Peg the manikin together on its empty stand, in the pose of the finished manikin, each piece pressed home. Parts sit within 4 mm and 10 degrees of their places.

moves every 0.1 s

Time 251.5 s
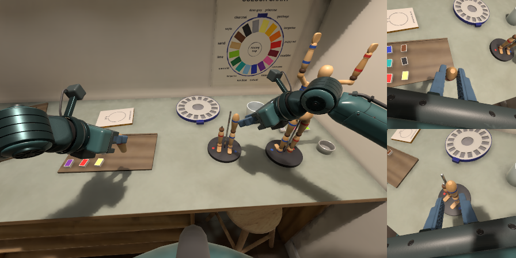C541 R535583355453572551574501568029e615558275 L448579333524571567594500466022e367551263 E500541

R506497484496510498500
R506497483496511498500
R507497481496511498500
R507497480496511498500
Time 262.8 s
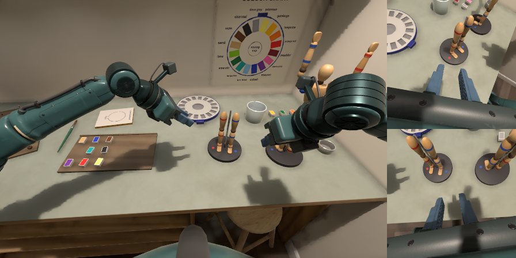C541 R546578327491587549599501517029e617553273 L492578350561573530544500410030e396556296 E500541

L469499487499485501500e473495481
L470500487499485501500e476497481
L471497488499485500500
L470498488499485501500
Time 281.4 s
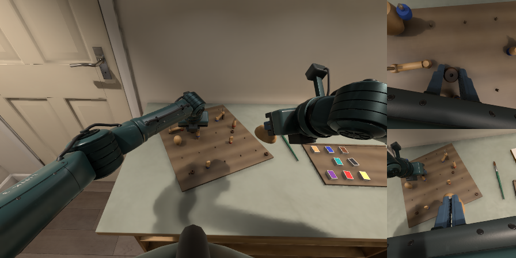C541 R545570334488571569599501517004e619551271 L497620389499589546600500502028e447564306 E500541

L501480500
L500474500e493487505
Re501496500 L500474500
L499471500
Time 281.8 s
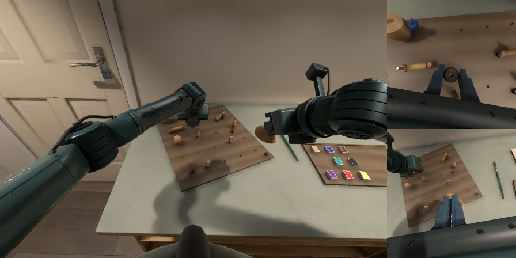C541 R545569334488571569599501517004e619551271 L497610389499588547600500502028e445559308 E500541

L498470499
L494469496500501500500
L490471491500502500500
L485476484500503500500
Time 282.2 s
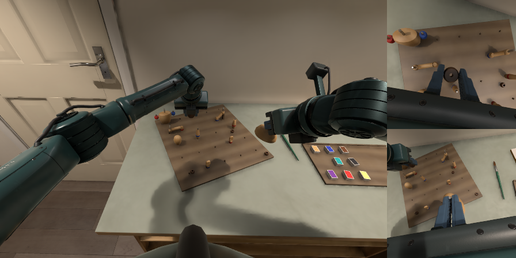C541 R545569334488571569599501517004e619550271 L494597387500588547600500500028e439555309 E500541

L480482476500504500500
L477485470500505500500e455500495
L476485468499506500500e456498492
L475484469499506500500
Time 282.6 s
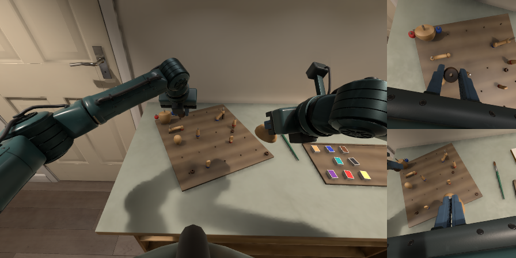C541 R545569334488571569599501517004e620550271 L486590375503588547600500493028e421555307 E500541

L474485470499506500500
L473485470499506500500
L474484469499506500500
L474484469500505500500
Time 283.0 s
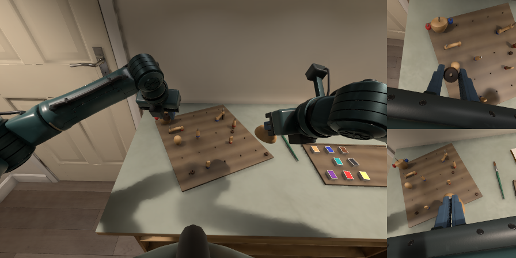C541 R545570334488571569599501517004e620550270 L474583363508588547599500484028e406555302 E500541

L475486469500505500500
L476487471499506500500
L476487472499506500500
L477487474499505500500e472492480
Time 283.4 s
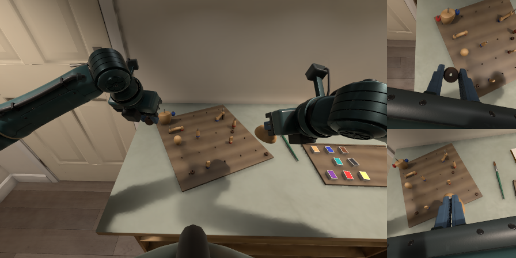C541 R545570334488571569599501517004e619550270 L464577350511588546597500477028e392553294 E500541

L478488475499504500500e474491480
L480488477500504500500
L481489478500504500500
L483489479500504500500
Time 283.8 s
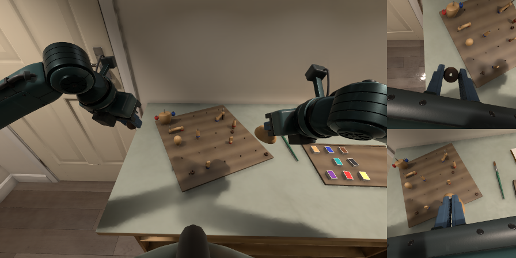C541 R545570334488571569599501517004e620550270 L455572340514588545596500471028e382550286 E500541

L485488480499504500500
L486489482499504500500
L487491485500503500500
L492495491
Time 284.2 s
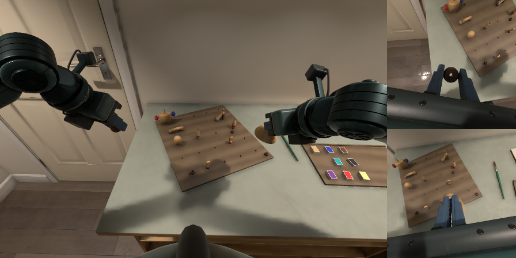C541 R545570334488571569599501517004e619550270 L449568332517588544594500466028e376548278 E500541

hold
L500500500
hold
hold
hold
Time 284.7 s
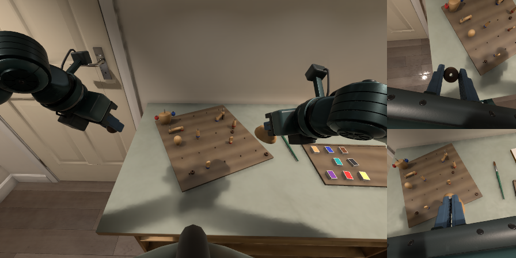C541 R545570334488571569599501517004e620550270 L448567332517588544594500466028e375547277 E500541

B500498500
B500496500
B500493500
B500492499
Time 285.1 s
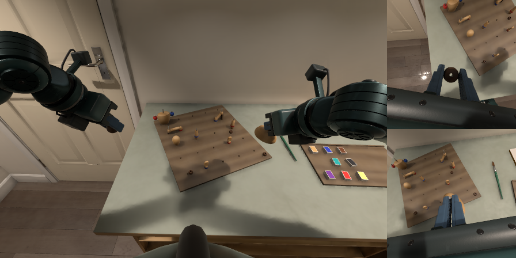C541 R545570334488571569599501517004e619550270 L448567332517588544594500466028e374547277 E500541

B499490499
B499489499
B500487499
B500485499
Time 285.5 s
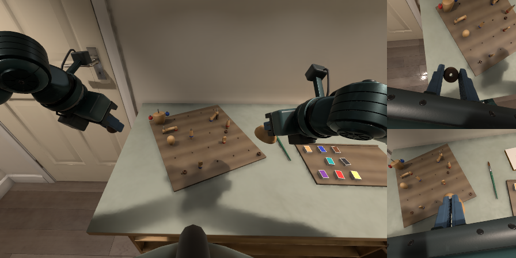C541 R545570334488571569599501517004e619550271 L448567332517588544594500466028e374547277 E500541

B500484499
B499482499
L500500500 B499481499
B499479499
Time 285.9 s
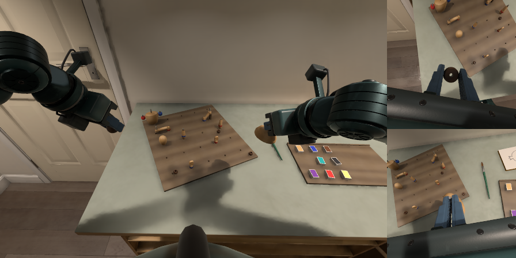C541 R545570334488571569599501517004e618550271 L448567332517588544594500466028e374547277 E500541

B499477499
B499475499
B499474498
B499473498
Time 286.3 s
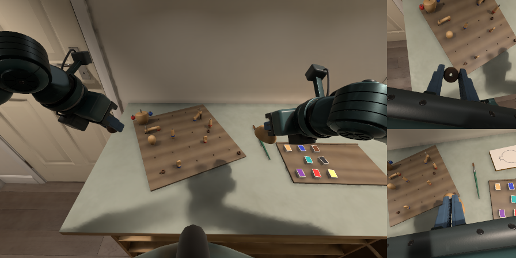C541 R545570334488571569599501517004e618550271 L448568332517588544594500466028e373548277 E500541

B499472498
B499471499
B499469498
B499468498
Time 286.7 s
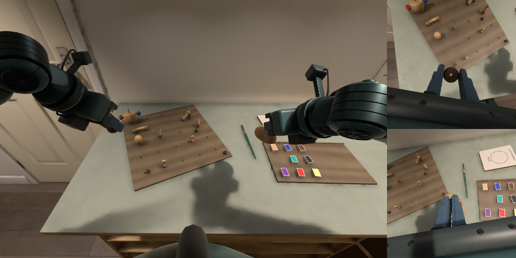C541 R545570334488571569599501517004e618550271 L448568332517588544594500466028e373548277 E500541

B499466498
B499465498
B499464498
B499464498
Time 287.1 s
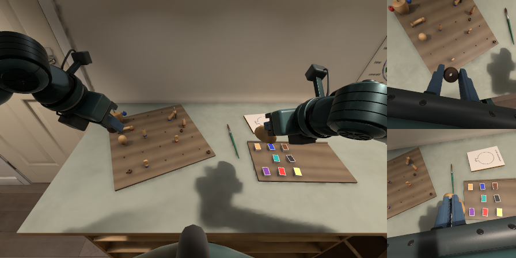C541 R545570334488571569599501517004e618550271 L448568332517588544594500466028e373548277 E500541

B499463498
B499462498
B499461497
B498461497
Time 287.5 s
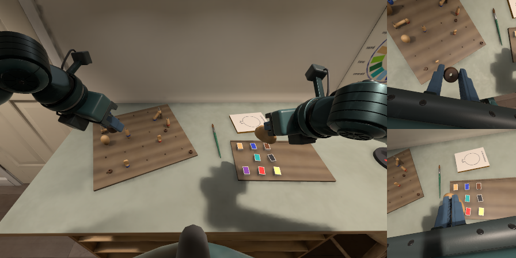C541 R545570334488571569599501517004e617550271 L448567332517588544594500466028e373548277 E500541

B498460497
B499459498
B499459498
B499458498
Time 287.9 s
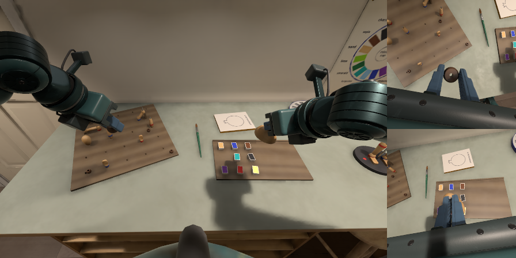C541 R545570334488571569599501517004e617550270 L448568332517588544594500466028e373547277 E500541

B498458497
B498458497
B499458497
B499457498
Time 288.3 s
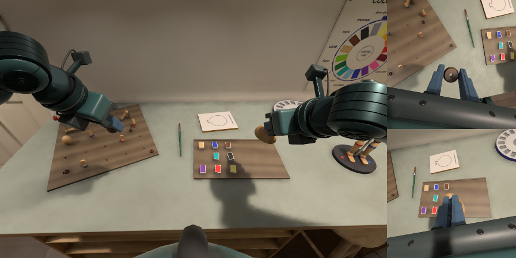C541 R545570334488571569599501517004e617550271 L448568332517588544594500466028e373548277 E500541

B499457498
B498457498
B498458497
B498458497
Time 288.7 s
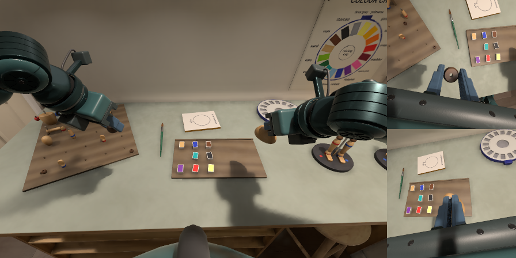C541 R545570334488571569599501517004e617550271 L448567332517588544594500466028e373548277 E500541

B499458497
B499458498
B499459498
B499460498
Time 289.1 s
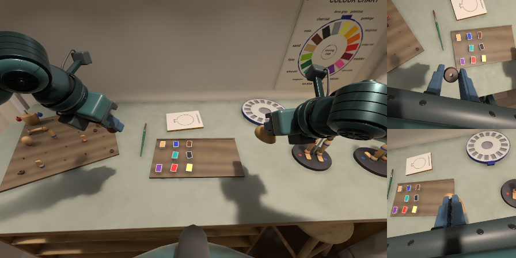C541 R545570334488571569599501517004e617550271 L448567332517588544594500466028e373548277 E500541

B499460497
B498461497
B498461498
B499462498
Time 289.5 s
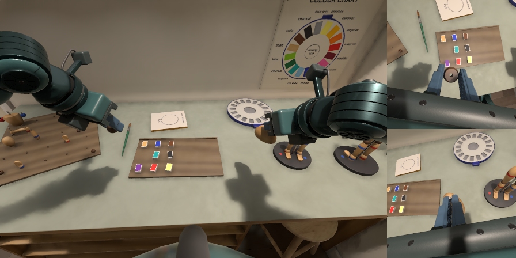C541 R545570334488571569599501517004e617550271 L448567332517588544594500466028e373548278 E500541

B499463498
B499464498
B499465498
B499466498
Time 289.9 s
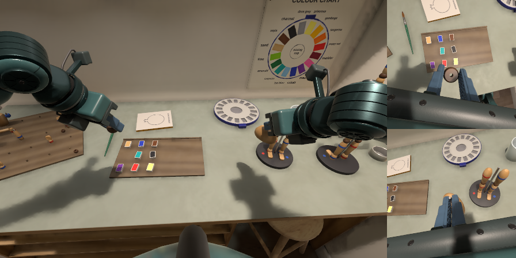C541 R545570334488571569599501517004e620550270 L448567332517588544594500466028e375548277 E500541

B499467498
B499468498
B499469498
B499471498
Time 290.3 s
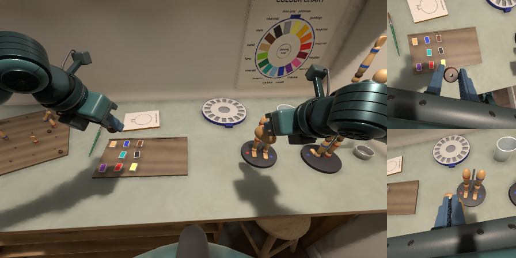C541 R545570334488571569599501517004e618550271 L448567332517588544594500466028e373548277 E500541

B499472498
B499473498
B499474499
B499476499
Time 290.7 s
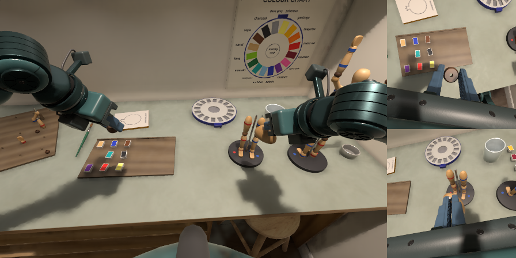C541 R545570334488571569599501517004e618550270 L448567332517588544594500466028e374548277 E500541

B499478499
B499479499
B499481499
B500482499
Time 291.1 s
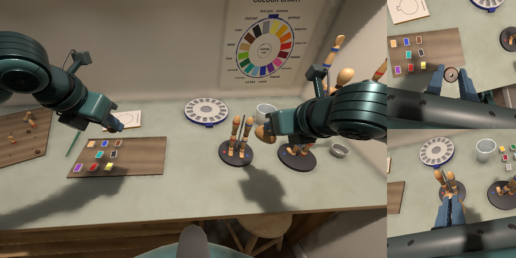C541 R545570334488571569599501517004e618550271 L448567332517588544594500466028e374548277 E500541

B500484499
B500486499
B499488499
B499489499
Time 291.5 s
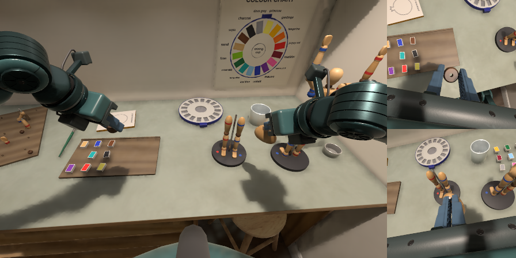C541 R545570334488571569599501517004e619550271 L448568332517588544594500466028e374548277 E500541

B500491499
B500492500
B500494500
B500496500
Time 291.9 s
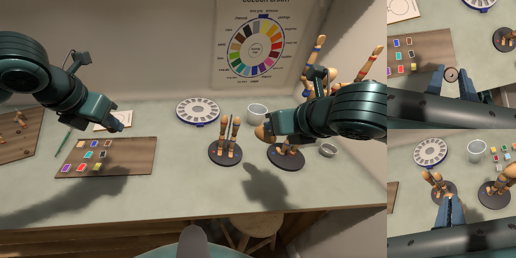C541 R545570334488571569599501517004e619550270 L448568332517588544594500466028e375547277 E500541

hold
hold
hold
hold
hold
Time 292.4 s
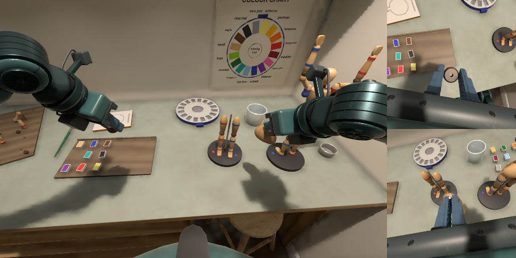C541 R545570334488571569599501517004e619550270 L448567332517588544594500466028e375548277 E500541

R498499503500497500500
R496497506500495500500
R495496508500493500500
R494496508500493500500
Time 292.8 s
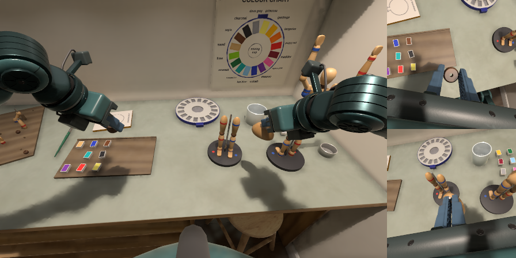C541 R543569337482571568597501524004e619550271 L448568332517588544594500466028e375548277 E500541

R494496509500492500500
R493495510500491500500
R493494510500490500500
R492494511500490500500
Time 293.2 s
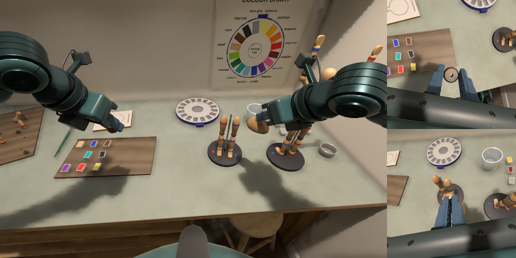C541 R540567341474572565593501537004e619550272 L448568332517588544594500466028e375548277 E500541

R491494512501490500500
R490494512501489500500
R491494512500488500500
R491494513500488500500
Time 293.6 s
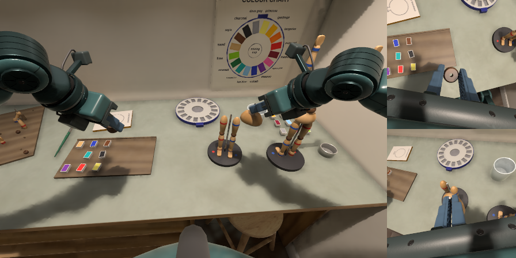C541 R536564346463571560586500552004e617550275 L448567332517588544594500466028e375547277 E500541

R491494513500489500500
R491494512500489500500
R491495510500489500500
R493496510500489500500
